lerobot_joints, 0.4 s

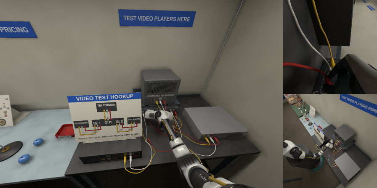R joints 23 21 80 58 -51 -100, 629 -314 45, 73 -18 -67, 32 94 10, 0, tips 15 36 124, 16 58 125, 6 45 63, -10 43 56, -22 42 51. Torso joints 367. Base. Head -21 32. Camera 87 -37 688, 77 -31 -56, -37 -93 1
{"j1.pos": 22.7, "j2.pos": 21.0, "j3.pos": 79.6, "j4.pos": 57.8, "j5.pos": -50.5, "j6.pos": -100.1, "grip.pos": 0, "thumb_x.pos": 15.5, "thumb_y.pos": 36.2, "thumb_z.pos": 124.2, "index_x.pos": 15.8, "index_y.pos": 57.6, "index_z.pos": 125.2, "middle_x.pos": 6.3, "middle_y.pos": 44.6, "middle_z.pos": 63.2, "ring_x.pos": -10.1, "ring_y.pos": 43.4, "ring_z.pos": 55.9, "little_x.pos": -21.9, "little_y.pos": 42.1, "little_z.pos": 50.9, "t1.pos": 367.5, "forward.pos": 0.0, "left.pos": 0.0, "turn_left.pos": 0.0, "pan.pos": -21.4, "tilt.pos": 32.3}

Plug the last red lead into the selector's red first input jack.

{"j1.pos": 23.3, "j2.pos": 21.1, "j3.pos": 78.9, "j4.pos": 58.0, "j5.pos": -50.5, "j6.pos": -100.5, "grip.pos": 0, "thumb_x.pos": 17.5, "thumb_y.pos": 54.1, "thumb_z.pos": 118.2, "index_x.pos": 18.4, "index_y.pos": 41.0, "index_z.pos": 118.5, "middle_x.pos": 6.2, "middle_y.pos": 44.5, "middle_z.pos": 63.9, "ring_x.pos": -10.3, "ring_y.pos": 43.6, "ring_z.pos": 55.6, "little_x.pos": -21.6, "little_y.pos": 42.2, "little_z.pos": 50.7, "t1.pos": 367.5, "forward.pos": 0.0, "left.pos": 0.1, "turn_left.pos": 0.0, "pan.pos": -21.4, "tilt.pos": 32.4}
